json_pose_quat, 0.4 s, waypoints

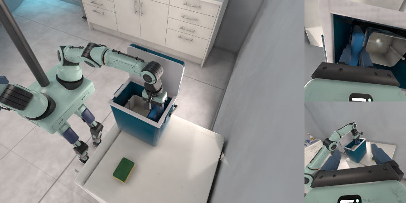R 194 -252 446, 76 64 -13, 64 -77 -6, 94. L 579 77 196, 12 0 -99, -99 2 -12, 30. Camera 761 -360 877, -26 55 -79, 89 45 3
{"right": {"position": [0.194, -0.252, 0.446], "rotation": [0.245, -0.713, -0.237, -0.613], "gripper": 0.094}, "left": {"position": [0.579, 0.077, 0.196], "rotation": [0.043, -0.697, 0.714, -0.045], "gripper": 0.030}}

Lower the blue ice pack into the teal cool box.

{"right": {"position": [0.193, -0.252, 0.446]}, "left": {"position": [0.581, 0.077, 0.173], "rotation": [0.035, -0.698, 0.714, -0.036], "gripper": 0.000}}
